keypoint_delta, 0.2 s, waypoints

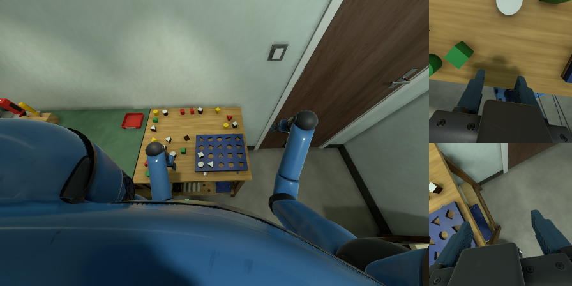R 349 606 417, 11 90 42, 97 0 -26, 94. L -258 784 285, 1 100 0, 100 -1 0, 49. Base. Camera 1636, 0 87 50, 100 0 0

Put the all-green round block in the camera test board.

R500500500 L455500497497501497497499504 B500500500
